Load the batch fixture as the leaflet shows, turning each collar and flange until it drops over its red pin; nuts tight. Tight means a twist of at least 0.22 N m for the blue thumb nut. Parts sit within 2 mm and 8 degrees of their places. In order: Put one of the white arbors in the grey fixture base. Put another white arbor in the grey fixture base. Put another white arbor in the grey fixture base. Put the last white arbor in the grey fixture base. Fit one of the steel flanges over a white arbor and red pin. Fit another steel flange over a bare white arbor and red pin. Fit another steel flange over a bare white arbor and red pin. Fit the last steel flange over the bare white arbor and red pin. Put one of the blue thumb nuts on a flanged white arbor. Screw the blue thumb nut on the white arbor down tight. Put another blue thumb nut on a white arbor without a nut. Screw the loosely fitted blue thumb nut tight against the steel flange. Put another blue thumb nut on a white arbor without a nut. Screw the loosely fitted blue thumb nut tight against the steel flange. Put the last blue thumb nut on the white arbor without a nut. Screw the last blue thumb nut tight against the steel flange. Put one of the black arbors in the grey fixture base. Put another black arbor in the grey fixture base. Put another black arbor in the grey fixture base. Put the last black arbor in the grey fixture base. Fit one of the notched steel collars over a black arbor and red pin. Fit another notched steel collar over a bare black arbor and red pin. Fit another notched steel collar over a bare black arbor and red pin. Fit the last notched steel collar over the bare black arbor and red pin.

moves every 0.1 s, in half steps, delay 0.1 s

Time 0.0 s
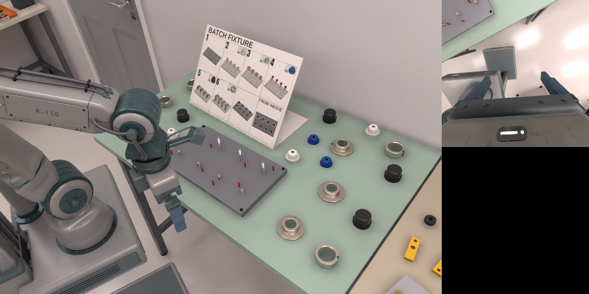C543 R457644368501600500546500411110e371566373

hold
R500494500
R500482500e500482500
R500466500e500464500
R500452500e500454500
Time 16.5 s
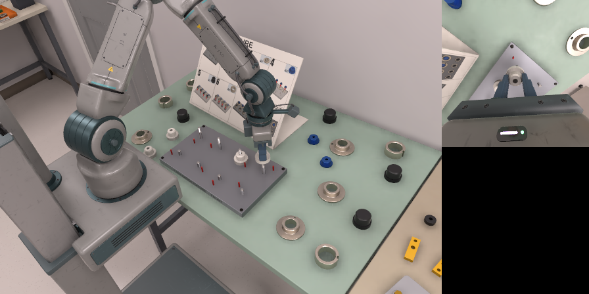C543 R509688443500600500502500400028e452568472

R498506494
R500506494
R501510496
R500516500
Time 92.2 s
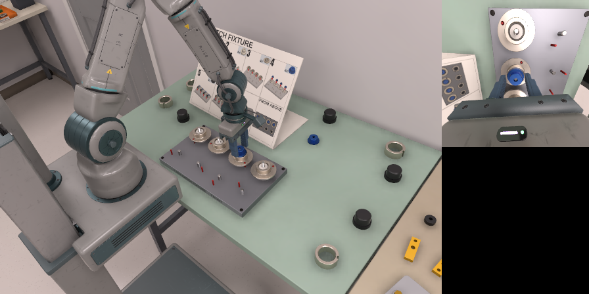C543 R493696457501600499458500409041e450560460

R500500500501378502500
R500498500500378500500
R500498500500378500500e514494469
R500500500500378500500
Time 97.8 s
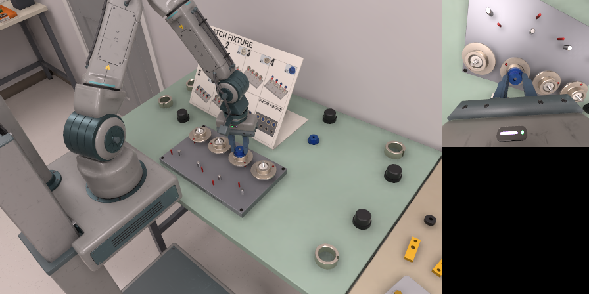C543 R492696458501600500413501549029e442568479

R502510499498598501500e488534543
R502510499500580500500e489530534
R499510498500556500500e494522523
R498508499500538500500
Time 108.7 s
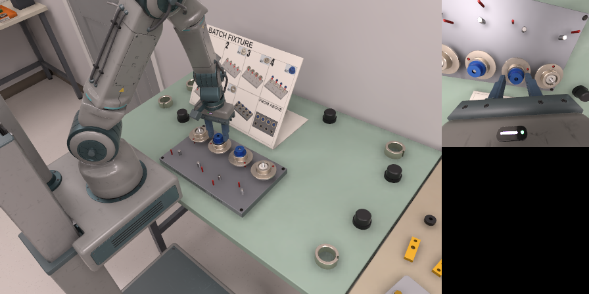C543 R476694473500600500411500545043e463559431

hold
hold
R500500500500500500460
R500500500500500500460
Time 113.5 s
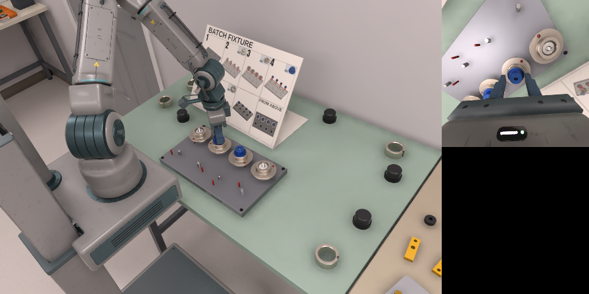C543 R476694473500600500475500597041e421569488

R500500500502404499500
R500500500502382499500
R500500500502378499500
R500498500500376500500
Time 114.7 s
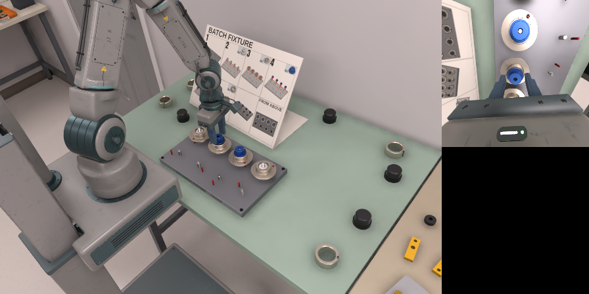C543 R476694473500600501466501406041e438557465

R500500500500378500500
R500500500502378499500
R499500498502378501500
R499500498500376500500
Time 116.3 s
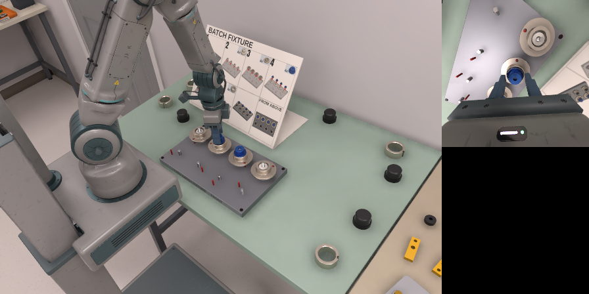C543 R476695473500600500492500600029e457557440

hold
hold
R500500500500510500500
R500500500500550500500
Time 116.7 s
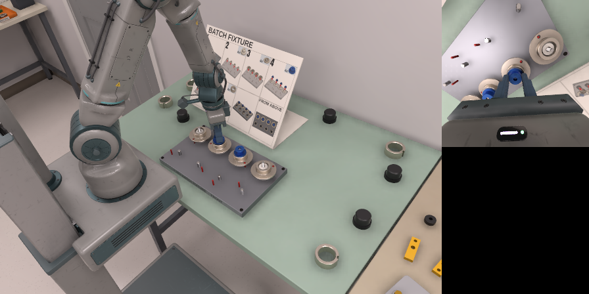C543 R476695473500600500482500598028e458557439

R500500500500596500500
R500500500500620500500
R500500500500622500500
R500500500498622501500
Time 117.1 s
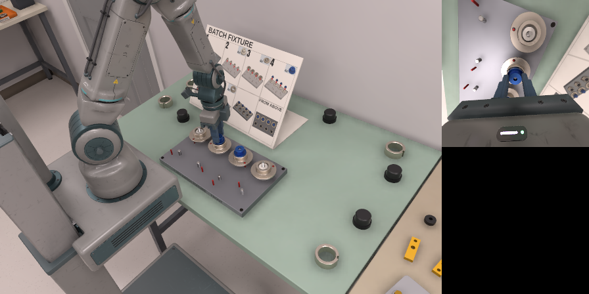C543 R476695473500600501556500583028e454556444

R500500500498624501500
R500500500498624501500e475498535
R500500500498622501500
R500500500498622501500
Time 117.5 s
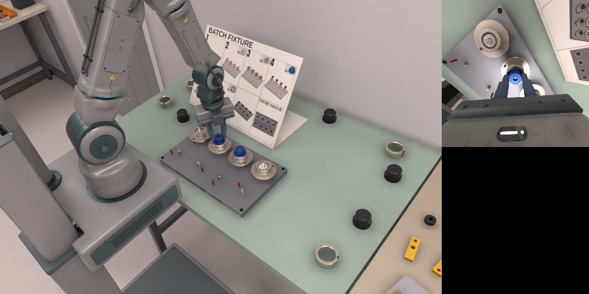C543 R476695473500600501600500508028e449555451

R500500500499622502500
R500500500499622502500
R500500500499622502500
R500500500499624502500
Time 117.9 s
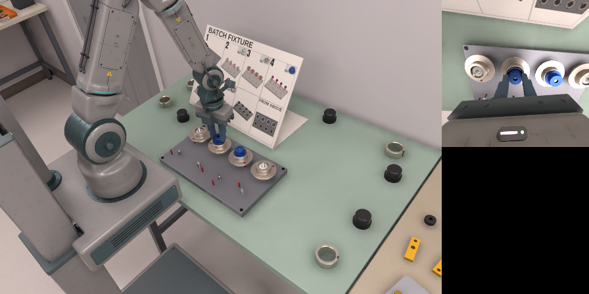C543 R476695473500600500568500427028e444555457

R502500499498624501500
R502500499498622501500
R502500499498622501500
R502500499498622501500e468510539
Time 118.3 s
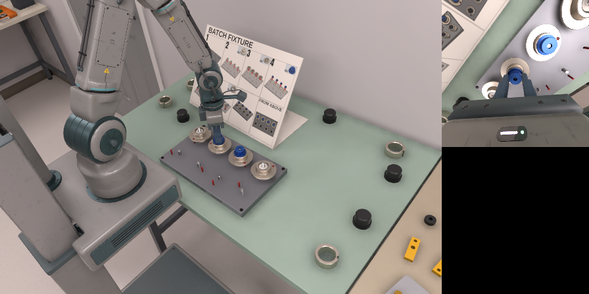C543 R476695473499600501485501401028e440556463

R502500499498624501500
R502500499496624499500
R502500499496622501500
R502500499496622501500
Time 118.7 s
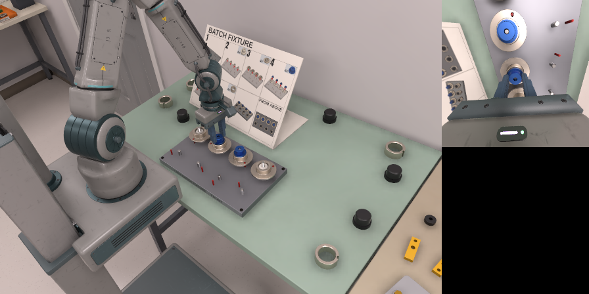C543 R476695473500600501408500460028e433559471

R502500499498622501500
R502500499498622501500
R501500498496622501500
R501500498496624501500
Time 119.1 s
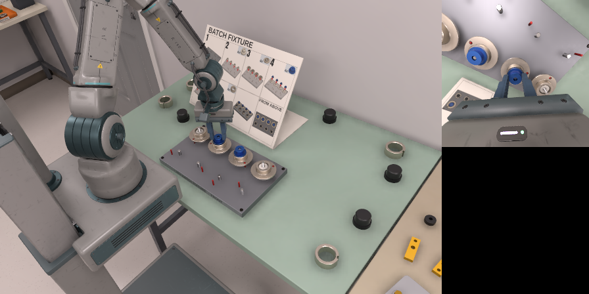C543 R476695473500600501407500536028e427563479

R501500498498624501500
R501500498498624501500
R502500499498614501500e469532543
R502500499498572501500
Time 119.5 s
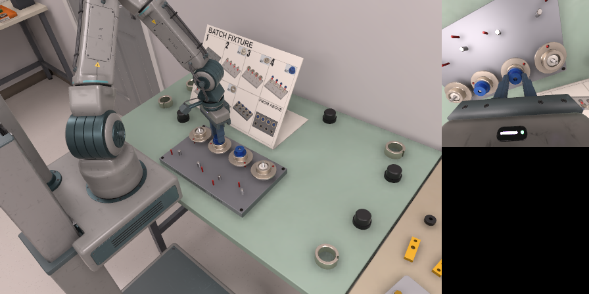C543 R476695473500600501469499595028e421569487

R502500499498528501500
hold
hold
R502500499500498500513
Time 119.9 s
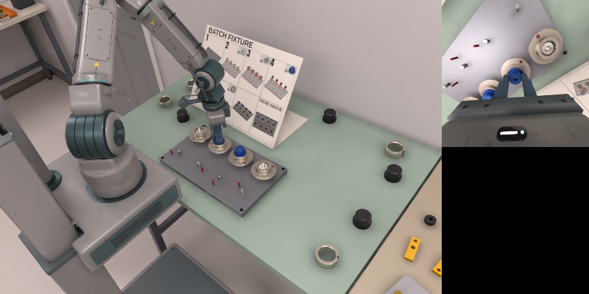C543 R476695473500600501481499598028e420570489

hold
hold
R498500499
R498500499498490501500
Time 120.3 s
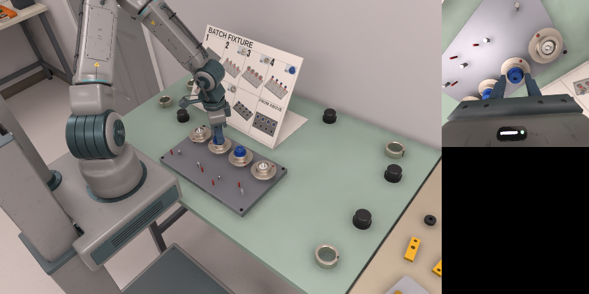C543 R476695473500600501481499598041e420570489

R499500498500450500500
R500500500502404499500
R499500498502382499500
R499500498502378499500
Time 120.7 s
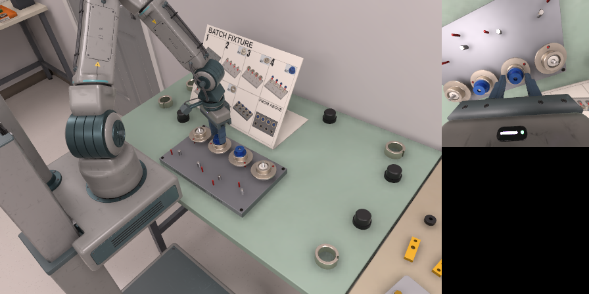C543 R476695473500600501431499572041e424566483

R500500500502376499500
R500500500502376499500
R500500500502376499500
R500500500500376500500
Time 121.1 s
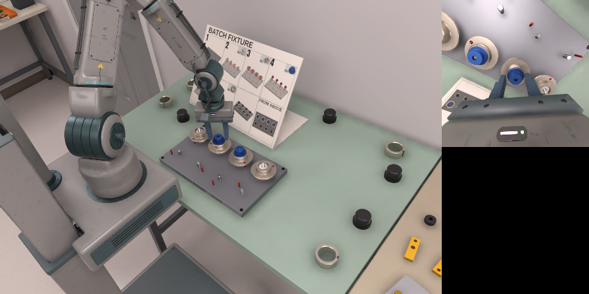C543 R476695473500600501400500490041e431561475

R500498500500378500500
R500498500502378499500
R500500500502378501500
R502500499502376501500
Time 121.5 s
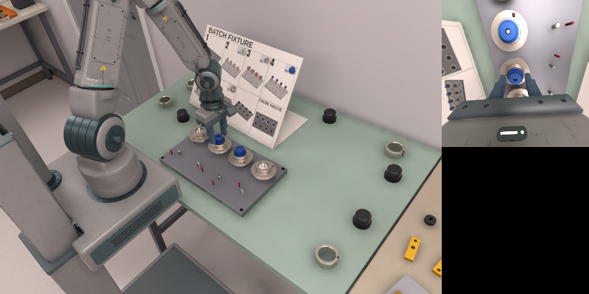C543 R476695473500600500445500416041e437558467

R500500500502376499500
R500500500502378499500
R500500500500378500500
R500500500500378500500
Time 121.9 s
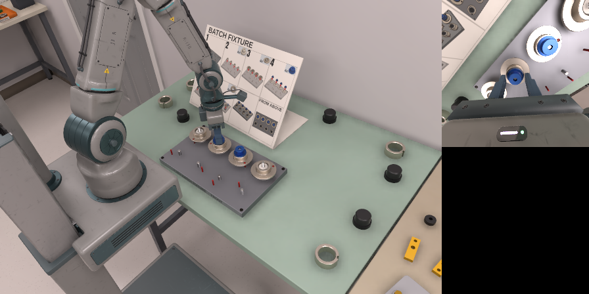C543 R476695473500600500542500409041e442556460

R500500500502378499500
R499500498502378499500e519498473
R499500498502376499500
R500500500500376500500
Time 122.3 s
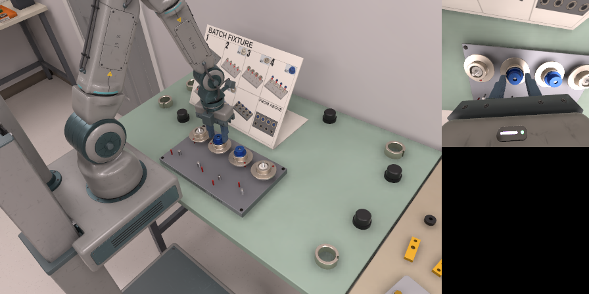C543 R476695473500600501597500477041e447555454

R502498499500378500500
R500500500501378502500
R500500500502378501500
R500500500502378499500
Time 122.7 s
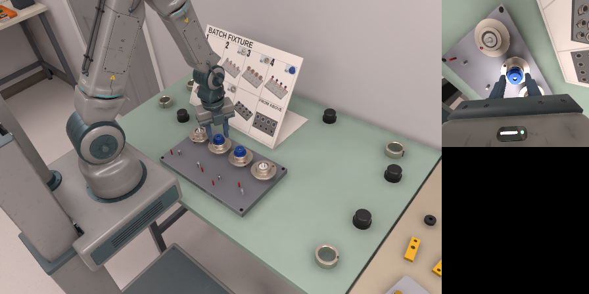C543 R476695473499600500579500561041e452556448

R500500500502378499500
R500500500502378499500
R502500499502378499500
R499500498502386499460e520506475
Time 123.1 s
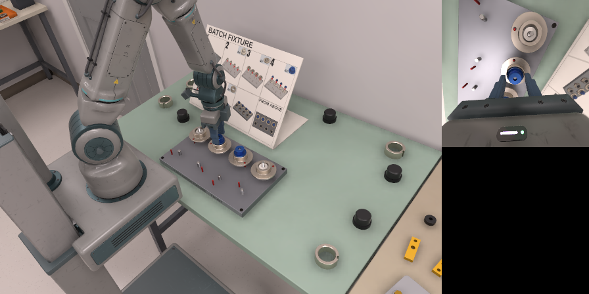C543 R476695473500600500512500599041e457557441

R500500500500428500500
R500500500500472500500
R499500498
R499500498500508500500
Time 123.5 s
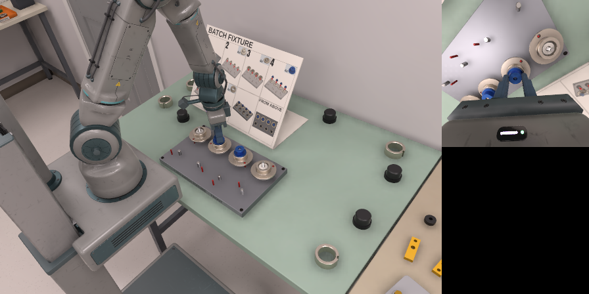C543 R476695473500600500480500598028e458557439

R499500498500552500500
R499500498498596501500
R499500498498620501500
R500500500498624501500
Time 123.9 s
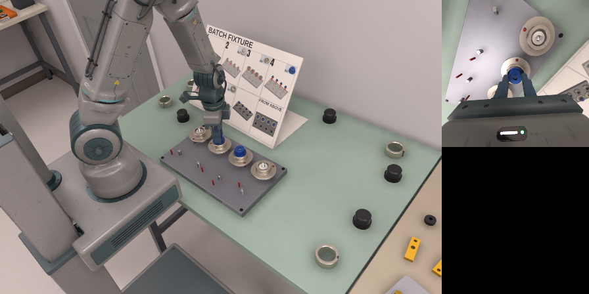C543 R476695473500600501536499593028e455556443

R500500500498624501500
R500500500498624501500
R500500500497624503500
R501500502497622503500
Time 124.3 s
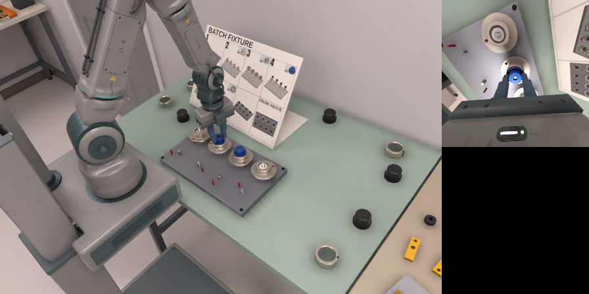C543 R476695473500600501596500530028e450555449

R501500502499622502500
R501500502498624501500
R502500501498624501500
R502500501498622501500e475504535
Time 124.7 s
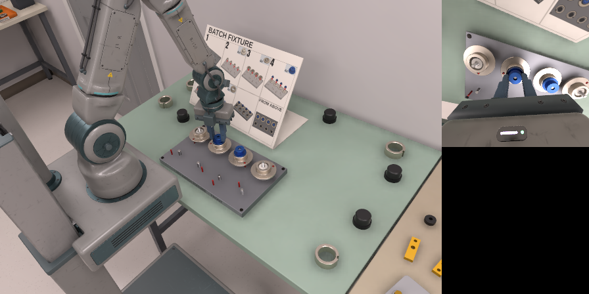C543 R476695473500600500583500444028e446555455

R502500501500622500500
R502500501498624501500
R504500501498624501500
R504500501498624499500
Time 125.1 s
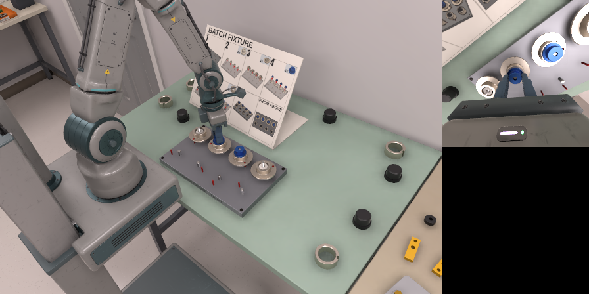C543 R476695473499600501508501400028e441556462

R504500501498622499500
R504500499498622499500
R504500499496624501500
R504500499496624501500e464518548
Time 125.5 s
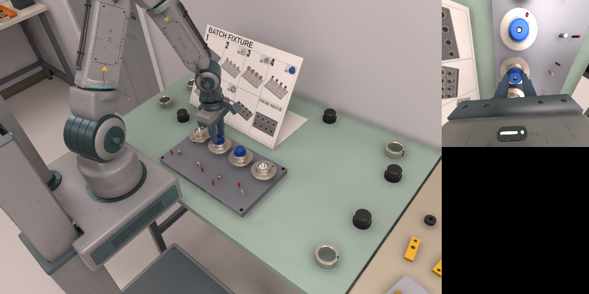C543 R476695473499600501427500432028e436558469

R503500497496622501500
R503500497496622501500
R501500498496624501500
R501500498496624501500
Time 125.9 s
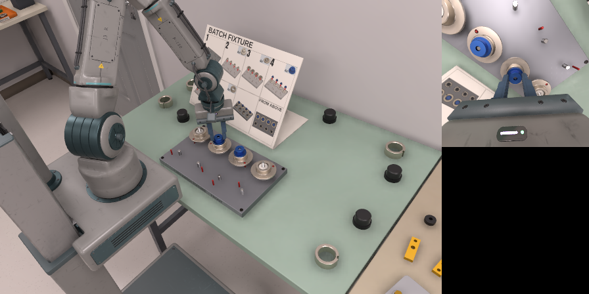C543 R476695473500600501403499526028e429562477

R501500498496624501500
R501500496498622501500
R499500498498622501500
R499500498498616501500e468534541
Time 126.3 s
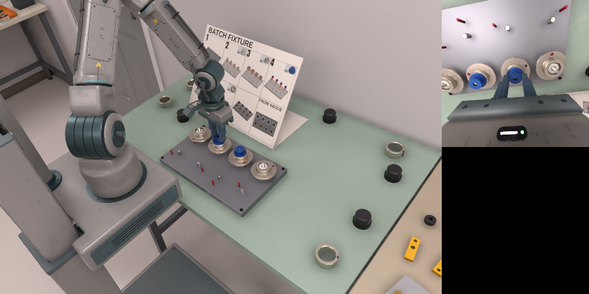C543 R476695473500600501450499586028e423567485

R499500498498574501500
R499500498498528501500
hold
hold
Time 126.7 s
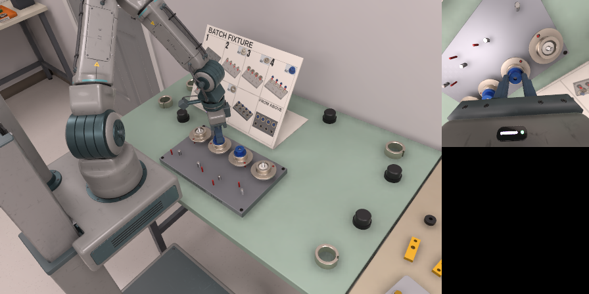C543 R476695473500600501481499598028e420570489

R498500499498500501513
hold
hold
hold
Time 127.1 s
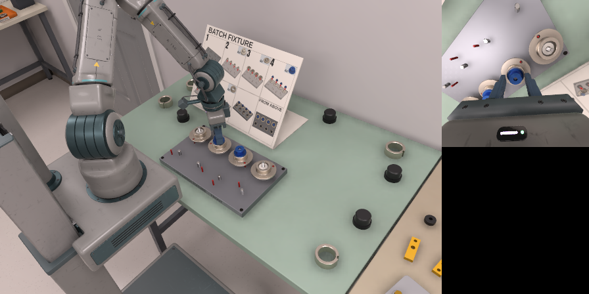C543 R476695473500600500481500598041e420570489

R502500499500490500500
R502502499500450500500
R502504499502408499500
R502504499502384499500
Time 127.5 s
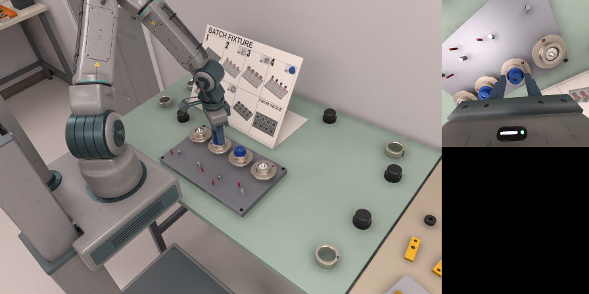C543 R476696473500600500449500586041e423568486

R500500500502380499500
R500498500502378499500
R500500500500378500500
R500500500500380500500
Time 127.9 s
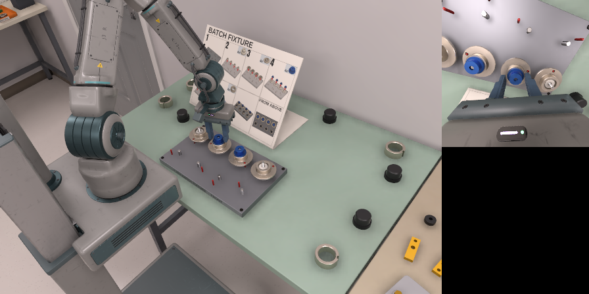C543 R476696473500600500401500515041e429563478

R501500502502380499500
R500500500502380501500
R499500498502380501500
R500498500502378499500
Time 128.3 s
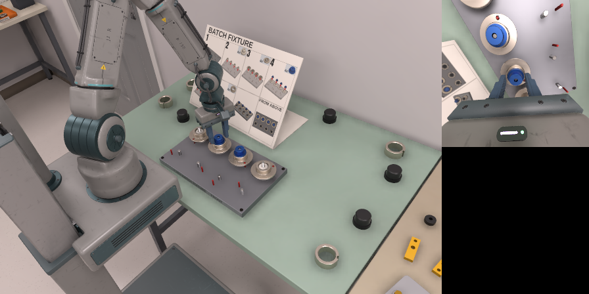C543 R476696473499600500425500434041e436559470

R500498500502378499500
R500500500502380499500
R500500500500380500500
R500500500500380500500
